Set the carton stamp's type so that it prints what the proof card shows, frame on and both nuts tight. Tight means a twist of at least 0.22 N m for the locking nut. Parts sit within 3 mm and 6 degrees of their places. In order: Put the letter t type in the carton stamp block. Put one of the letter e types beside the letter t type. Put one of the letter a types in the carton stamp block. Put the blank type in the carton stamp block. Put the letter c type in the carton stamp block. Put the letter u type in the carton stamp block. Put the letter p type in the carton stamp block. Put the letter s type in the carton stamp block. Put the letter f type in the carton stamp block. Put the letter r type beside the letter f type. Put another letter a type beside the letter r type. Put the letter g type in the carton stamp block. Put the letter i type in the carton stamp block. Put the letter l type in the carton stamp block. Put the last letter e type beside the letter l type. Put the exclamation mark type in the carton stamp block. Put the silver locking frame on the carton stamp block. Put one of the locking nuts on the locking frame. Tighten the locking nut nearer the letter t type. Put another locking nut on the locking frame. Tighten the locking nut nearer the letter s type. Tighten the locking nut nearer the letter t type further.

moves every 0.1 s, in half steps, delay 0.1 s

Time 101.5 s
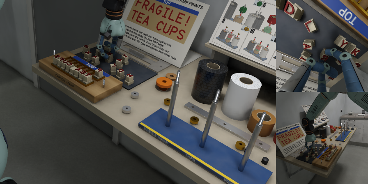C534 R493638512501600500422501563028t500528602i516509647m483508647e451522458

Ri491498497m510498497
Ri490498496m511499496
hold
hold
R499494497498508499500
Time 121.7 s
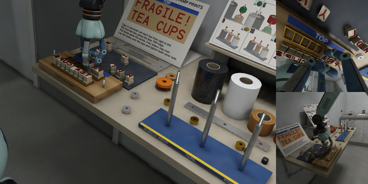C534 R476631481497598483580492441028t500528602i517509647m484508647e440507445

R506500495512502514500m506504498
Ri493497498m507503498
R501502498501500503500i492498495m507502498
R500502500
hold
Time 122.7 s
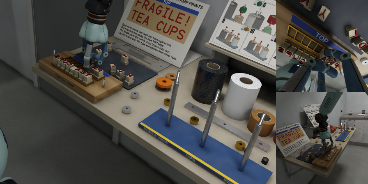C534 R476631480489599490580503440028t500528602i515509645m482507648e443507443

Ri494498500m511500496
hold
hold
Ri506504499m491504500
Ri506505499m492502499
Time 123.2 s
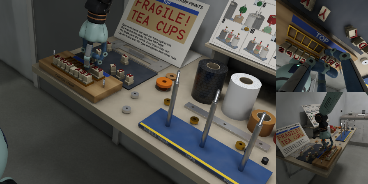C534 R476631480489599490580503440027t500528602i517509647m485508647e442506443

Ri506506499m492501499
Ri506504499m493502500
Ri502501500m498503501
Ri500499500m500503500
Rm502502500
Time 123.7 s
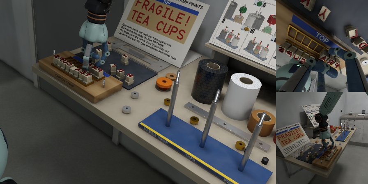C534 R476631480489599490580503440040t500528602i524515646m475511647e442506443

hold
Rm501501500
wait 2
R500494500
R500486500
R500478500
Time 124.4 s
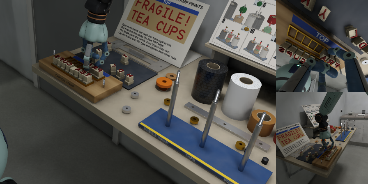C534 R476631480489599490580503440038t500528602i523514646m477513647e442506442

R499476502500498500500
R496480511502488501500
R495486524504474501500
R490494545508450500500
R484498566512428502500
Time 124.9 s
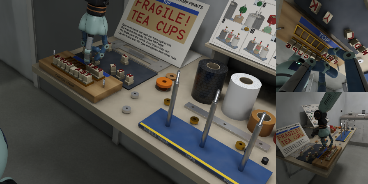C534 R476626483489599490586504448038t500528602i523514646m477513647e440505441

R479500581513410500500
R479502588513400500500
R479510590513398500500
R479516588513400498500
R481522582511408497500
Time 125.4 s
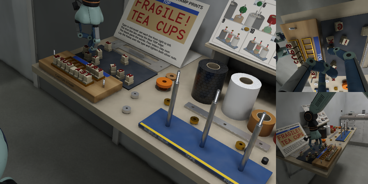C534 R471626504495600494596506529038t500528602i523513646m477513647e439509450

R482524572509418497500
R486520552505440497500
R492514533505462497500
R497508516503482499500
hold
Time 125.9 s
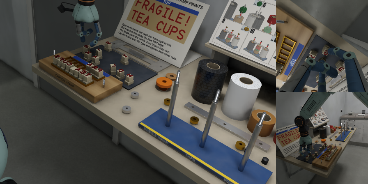C534 R468632521499600499558501581038t500528602i523513646m477513647e438516459

hold
hold
R501504498500498500500
R501510498
R501516498500498500500
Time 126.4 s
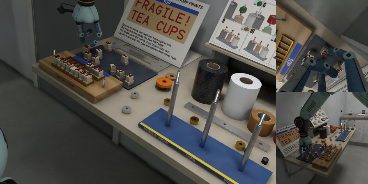C534 R468632522500600499556501583038t500528602i523513646m477513647e438516460

R500518500
R500518500
R500516500
R500512500
R500510500
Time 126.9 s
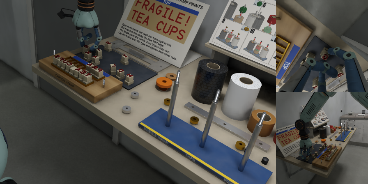C534 R468637521500600499555501583038t500528602i523513646m477513647e439518462

hold
hold
hold
hold
Ri492495501m508496500
hold
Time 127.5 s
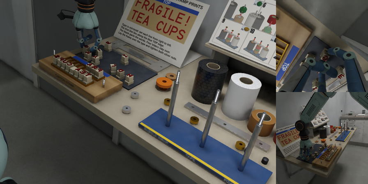C534 R468638521500600499555501583038t500528602i523513646m477513647e440519462

Ri493496500m507496500
hold
Ri496498498m504498499
Ri494497498m505497498
Ri493497497m507497497
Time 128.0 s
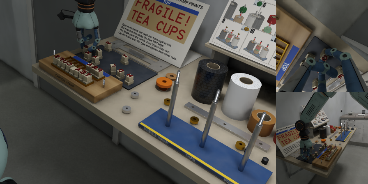C534 R468638521500600499555501583029t500528602i517509647m483509647e440519462

Ri491497497m508497497
Ri490498496m510498496
Ri490499496m511499496
hold
hold
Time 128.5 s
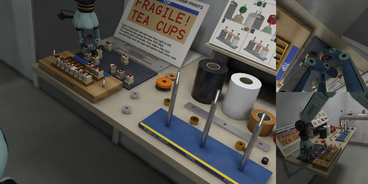C534 R468638521500600499555501583026t500528602i516507647m484508647e440519462

R500492500
R500484500
R500474500
R499464497500502500500
R500460492498512499500
